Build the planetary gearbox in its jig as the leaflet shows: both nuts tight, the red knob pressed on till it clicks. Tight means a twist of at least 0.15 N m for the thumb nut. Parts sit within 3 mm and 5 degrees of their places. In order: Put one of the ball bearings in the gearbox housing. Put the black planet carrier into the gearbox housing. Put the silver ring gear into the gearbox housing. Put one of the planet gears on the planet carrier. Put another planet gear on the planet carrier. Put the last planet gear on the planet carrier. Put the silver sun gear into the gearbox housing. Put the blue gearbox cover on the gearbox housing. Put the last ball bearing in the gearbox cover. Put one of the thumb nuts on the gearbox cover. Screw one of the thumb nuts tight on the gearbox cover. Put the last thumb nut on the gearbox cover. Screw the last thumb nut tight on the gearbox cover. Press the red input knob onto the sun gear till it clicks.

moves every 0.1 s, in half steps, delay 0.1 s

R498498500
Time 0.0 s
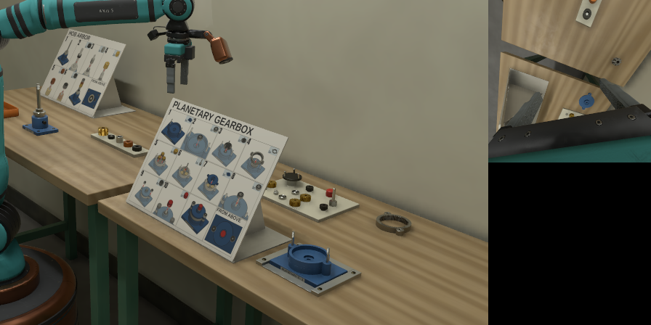C520 R464616718500600500523500597110

R498498500 E503509
E510532
E520565
E530599
E538625
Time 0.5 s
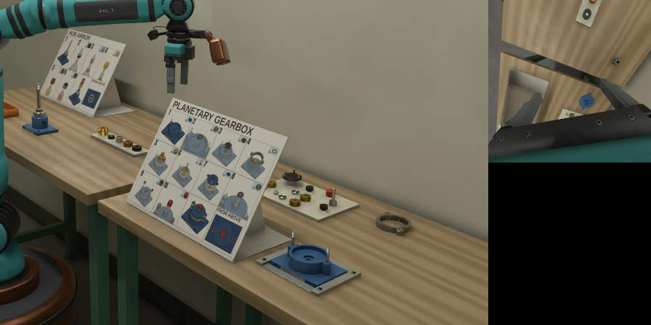C520 R464616718500600500523500597110

E542639
E542638
E537622
E528592
E517555
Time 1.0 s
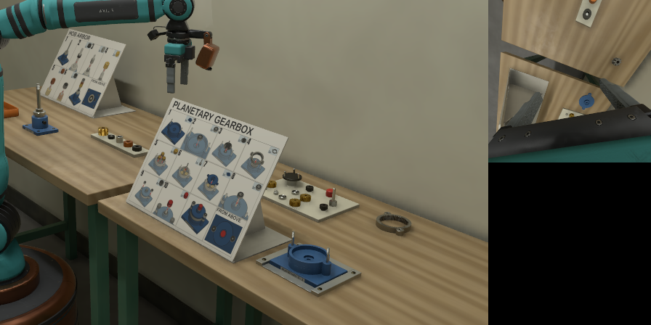C520 R464616718500600500523500597110

hold
hold
hold
hold
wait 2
R499480488500502498460
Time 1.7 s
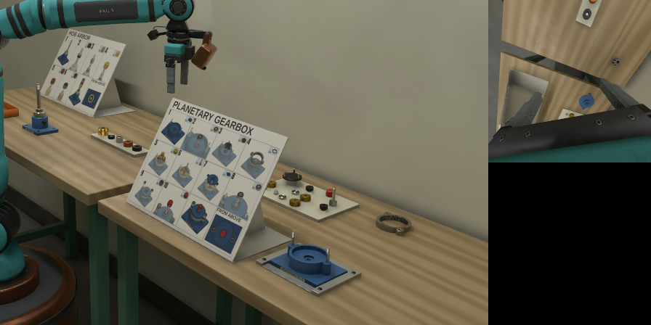C520 R464616718500600500523500597110

R498460476499504494460
R500444463498508492460
R499438453498508492460
R498444435498510490470
R496452416495512491500
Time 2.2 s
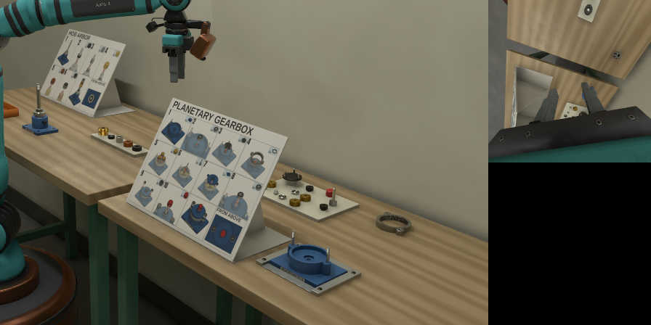C520 R465607712504600499526500596037

R494466390495516489500
R490474369494518487500
R489482356493518485500
R487486350493520486500
R483488348492520486500
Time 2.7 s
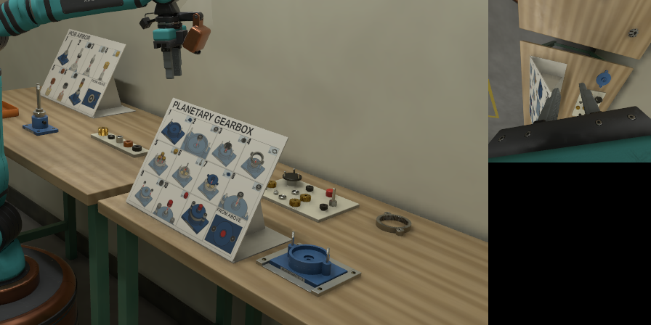C520 R464601689512599495537500593036

R479488349493520488500
R470490351492520488500
R465492353492520488500
R456494354492520488500
R448496357492520490500
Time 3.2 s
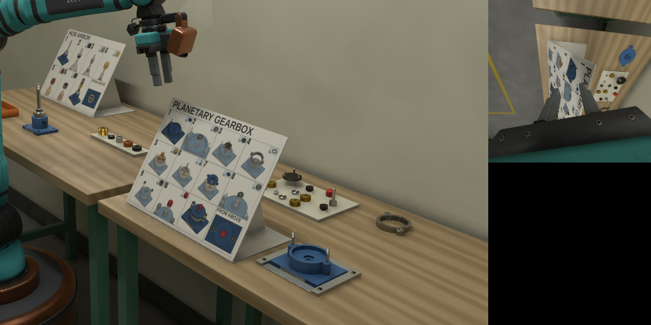C520 R459600659519598490550500587036

R440496359493520492500
R433498363493520493500
R429500365493520493500
R428500367493520493500
R428500367492520493500
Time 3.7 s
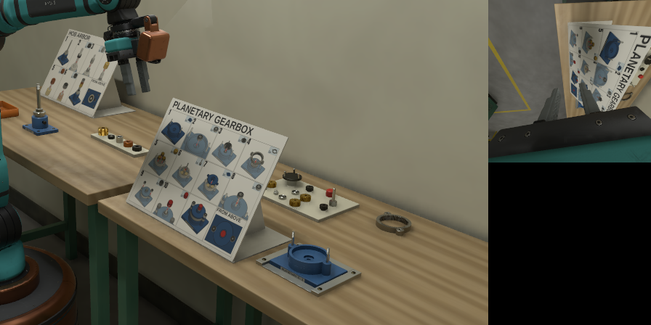C520 R447600630523596483561499579036

R432500370492520493500
R438500385493518495500
R450500408493514495500
R467498444
hold
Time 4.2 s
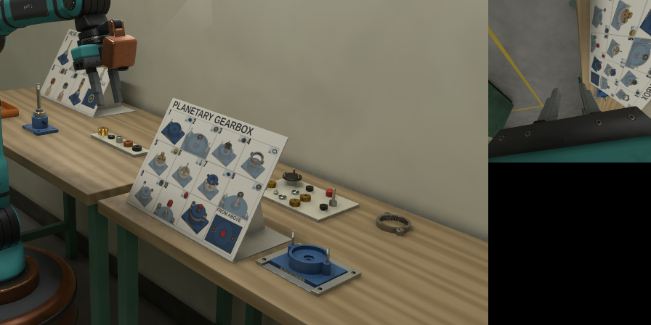C520 R435600607524594477570499571036

hold
R497498500499502501500
hold
hold
hold
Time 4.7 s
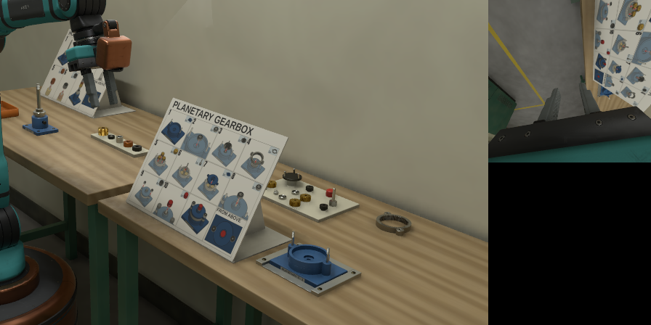C520 R434600604524594476571500570036

B500499501
B500496503
B500491507
B499486512
B499481516
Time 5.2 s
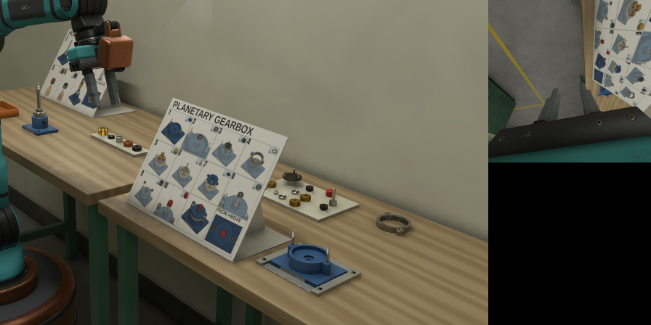C520 R435600604524594476570500571036

B499476520
B500471524
B500466527
B499462531
B499458535
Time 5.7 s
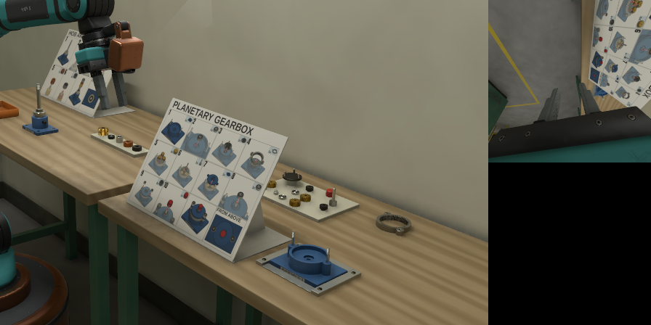C520 R441600601526594478564501577036

B499453538
B500449541
B500446545
B500442548
B500439550
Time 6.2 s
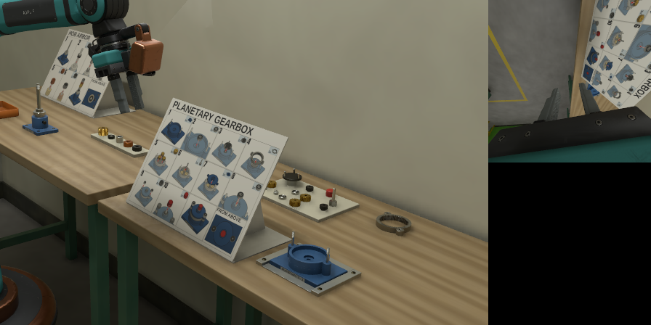C520 R452600596529594482552500585036

B500436552
B500433555
B501430557
B501428559
B501426561
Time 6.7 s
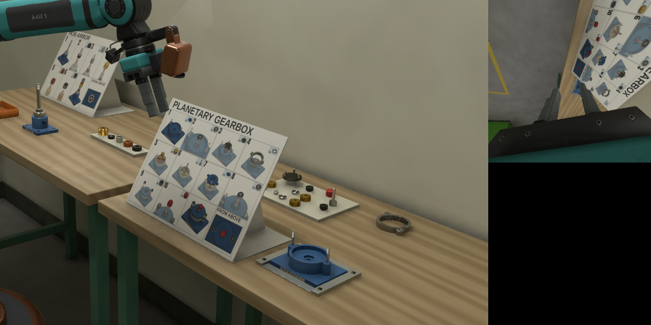C520 R467600592532594488535500594036

B501425562
B501423563
B501422564
B501421565
B501421565
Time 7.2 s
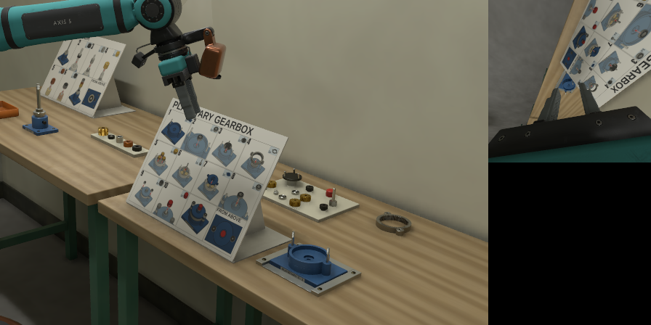C520 R485600592534594495513500599036

B501421565
B501421564
B501422564
B501423564
B501424563
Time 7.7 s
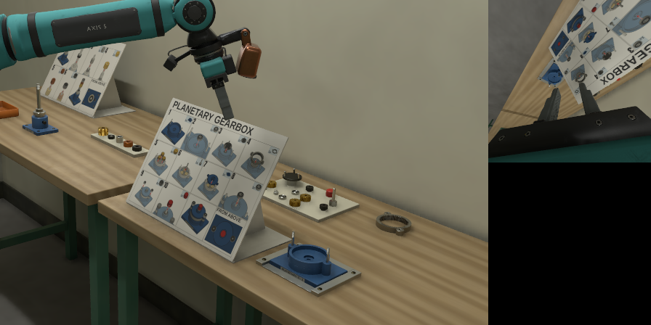C520 R504600596534594503489500599036

B501425561
B501427560
B501429558
B500431556
B500434554
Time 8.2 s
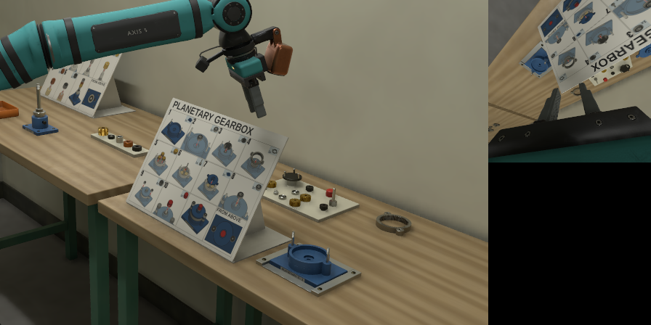C520 R520600604532594510468500595036

B500437552
B500441549
B500444546
B500448543
B500451540
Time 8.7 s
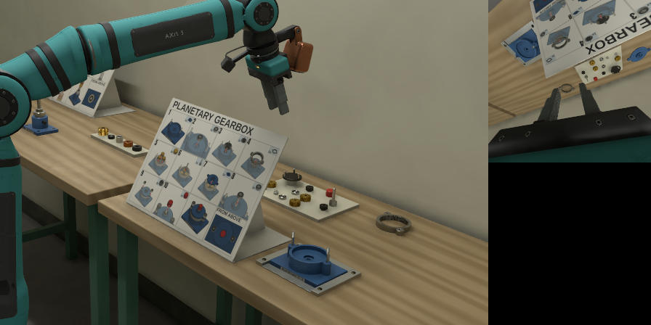C520 R531600612530594516452500588036

B500455537
B499460533
B499465529
B499469526
B500473522
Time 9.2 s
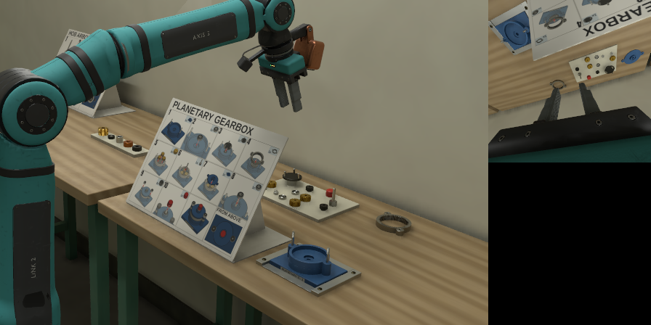C520 R538600619528594520441500581036

B500478518
B500483514
B499488510
B499493505
hold
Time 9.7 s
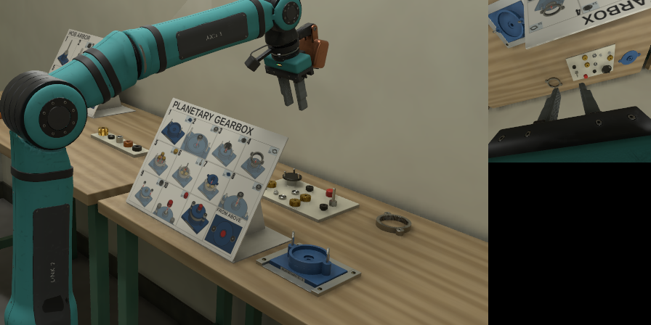C520 R541600623527594521437500578036

hold
hold
hold
hold
B500496504
B501486513
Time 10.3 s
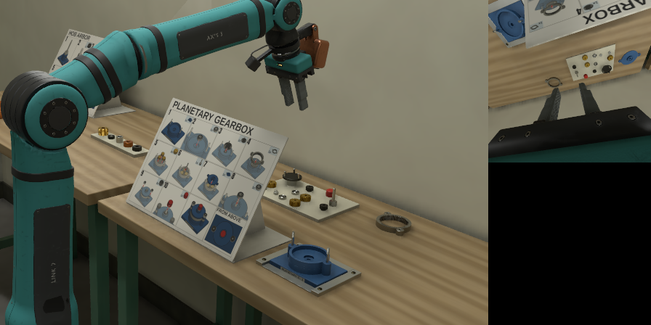C520 R541600623527594521437500578036

B502474524
B503462535
B504453545
B505444553
B506438558
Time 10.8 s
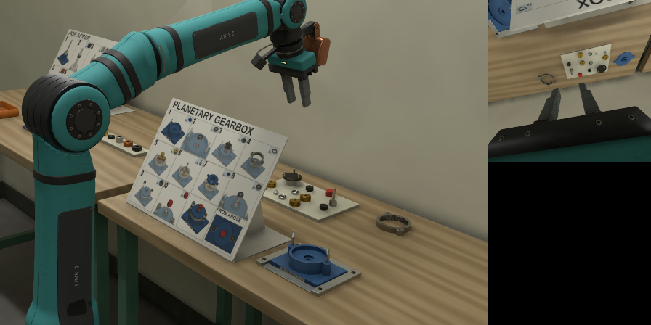C520 R544600631525594524430500571036

B507434562
B508432565
B508431565
B507433563
B506438559
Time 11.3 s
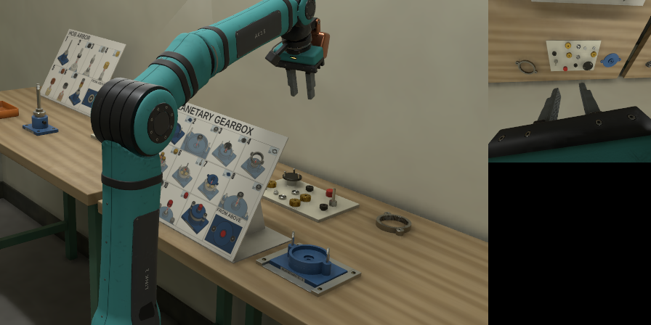C520 R547600651519594528416500554036

B506445552
B505454544
B503464535
B502475525
B501486513
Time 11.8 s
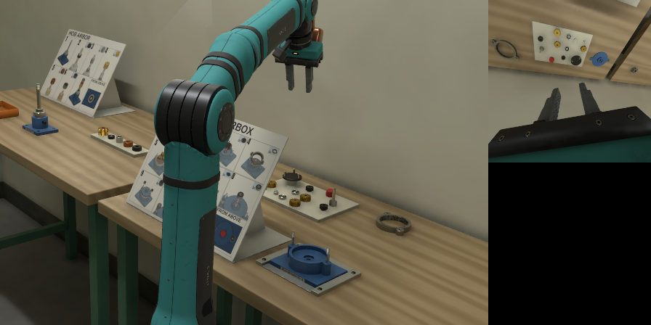C520 R547601668513594531408500538036

hold
hold
hold
hold
hold
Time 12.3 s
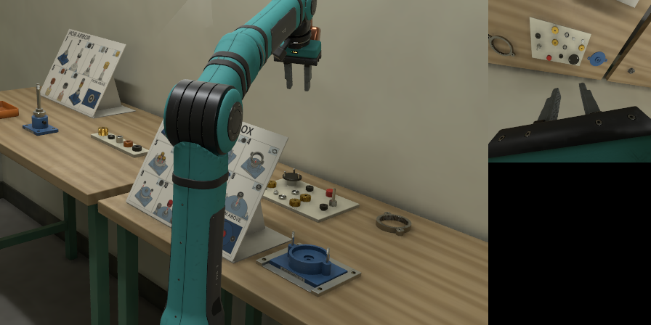C520 R546600669513594532407500536036

hold
R499500498
R500520500496500501500
R501544502493500503500
R504578505487500505500
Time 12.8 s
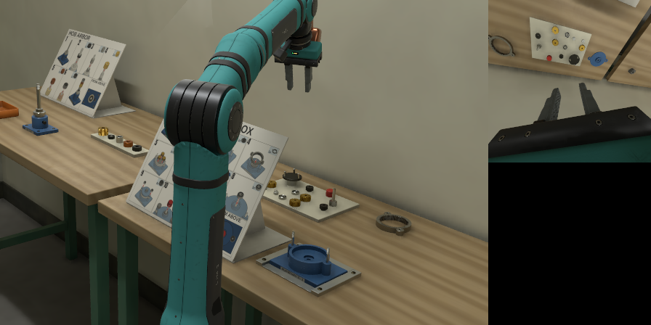C520 R547602670512594531407500536036

R505602509483500506500
R508618510479500508500
R509624512478502509500
R508626510478502509500
R509628512478502509500
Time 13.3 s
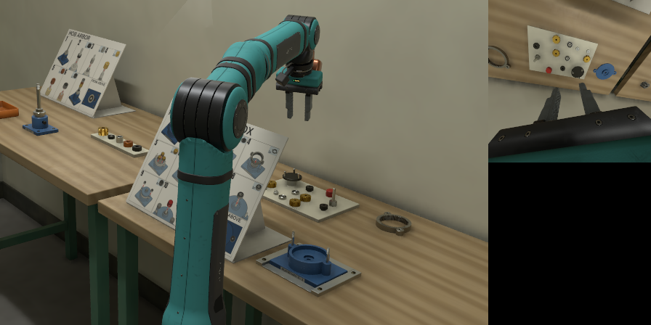C520 R548624672508598519407500536036

R506626510478500509500
R506624510480500508500
R506618509481500507500
R505604507483500507500
R504586505
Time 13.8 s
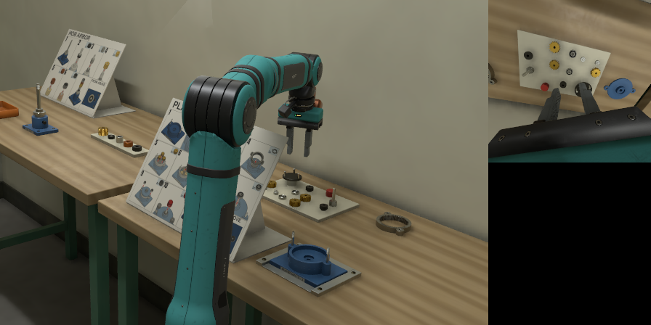C520 R550649675502600504407500537036

R501568502
R499542498
hold
R499504498
hold
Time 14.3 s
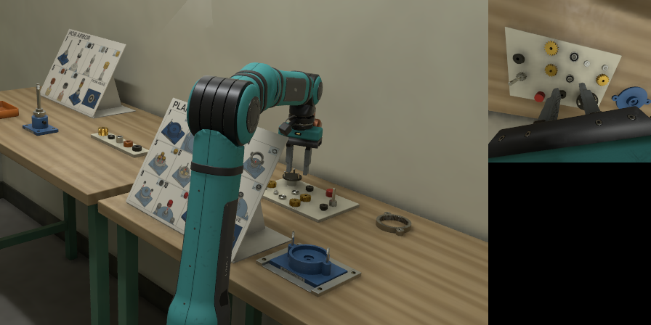C520 R550661675500600500407500537036

hold
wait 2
R497494497
hold
hold
R499496496
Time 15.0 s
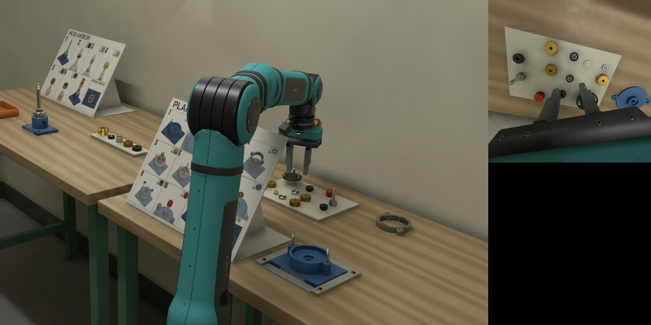C520 R550660675500600500407500537036

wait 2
R499518496
R499540498
R497562499
R497568499
R497562497
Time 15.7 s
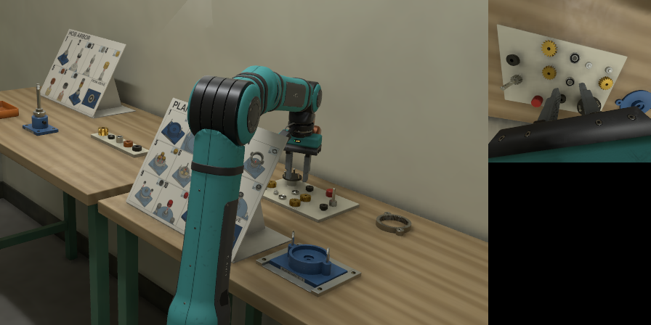C520 R550667675500600500407500537036

R499546496
R499526496
hold
hold
hold
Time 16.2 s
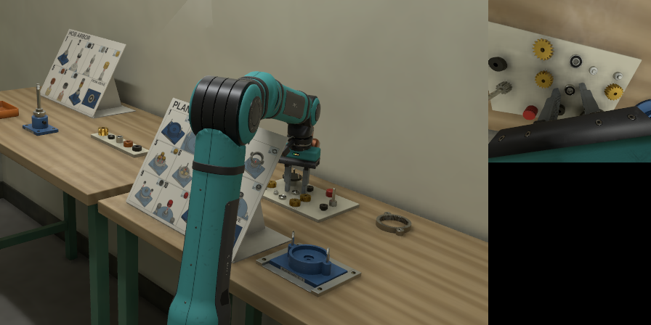C520 R550675675500600500407500537036

hold
R499498498500500500477
hold
hold
hold
R499484498
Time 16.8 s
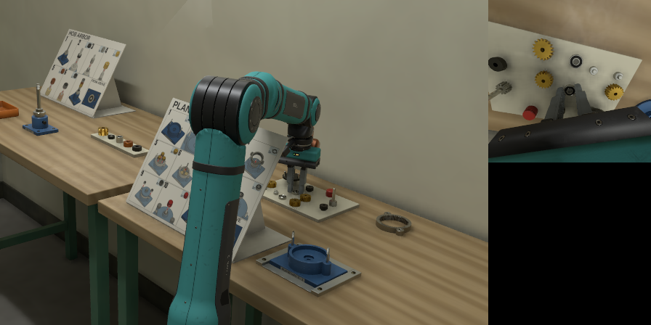C520 R550675675500600500407500537021

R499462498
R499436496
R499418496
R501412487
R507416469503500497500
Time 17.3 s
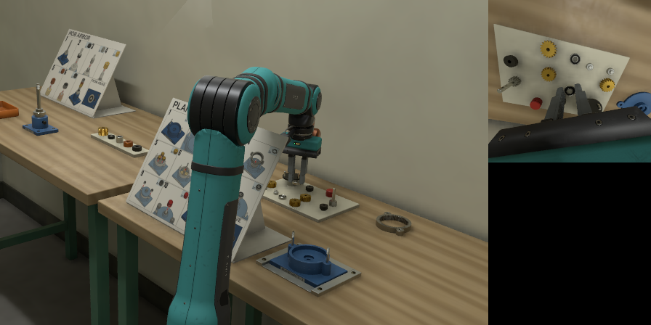C520 R550666675500600500407500537021

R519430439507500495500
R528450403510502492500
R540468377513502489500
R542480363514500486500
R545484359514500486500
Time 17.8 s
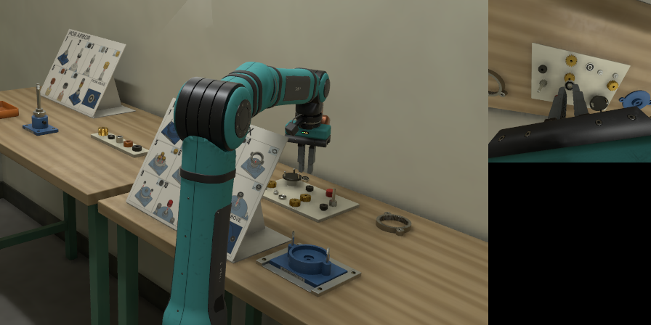C520 R555654659505600506407502537013

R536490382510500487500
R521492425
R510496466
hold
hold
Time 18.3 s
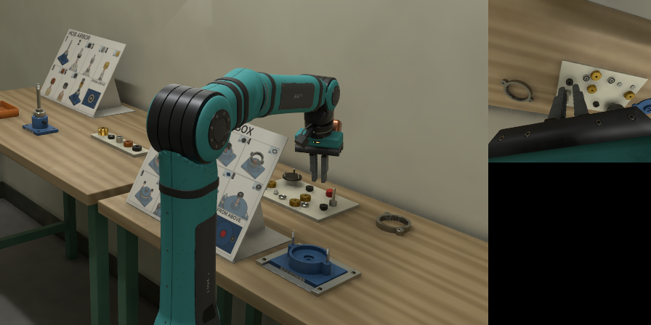C520 R561653642511599512407506538013

R482504518504498500523
R462512539508494499500
R437522569509490501500
R424528584503488503500
R423528585490488508500
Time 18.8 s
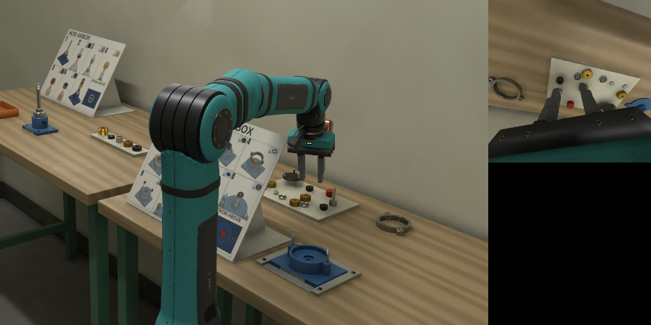C520 R555655649511598515406505535036

R430526578476490515500
R442522564464492519500
R450524554460492519500
R466534538467494514500
R477542521478496511500
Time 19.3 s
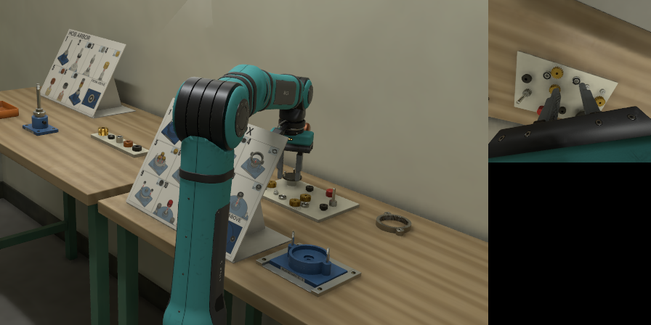C520 R543661663501600497404501528036

R490536507
hold
hold
hold
R498498499
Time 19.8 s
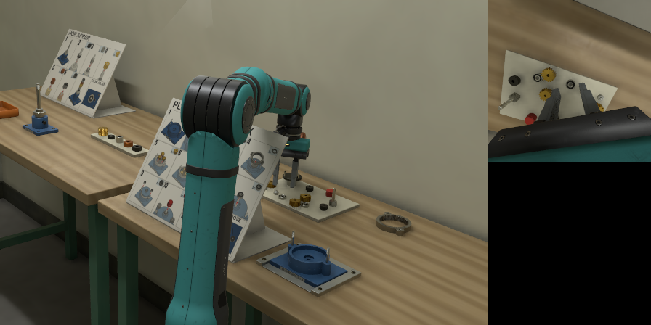C520 R541667665497599490404500527036

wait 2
R498518499
R498538499
R498550499
R498542499
R498526499
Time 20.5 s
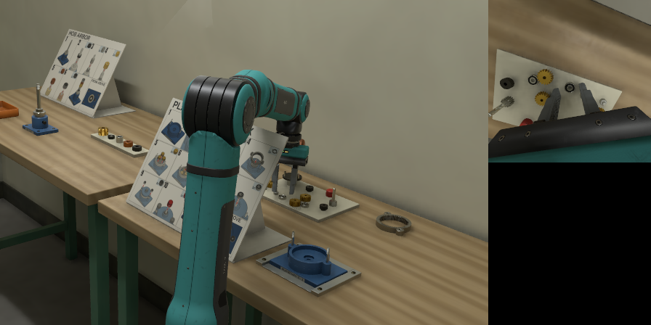C520 R541673666497599490404500527036

hold
hold
hold
hold
R499498498500500500477
hold
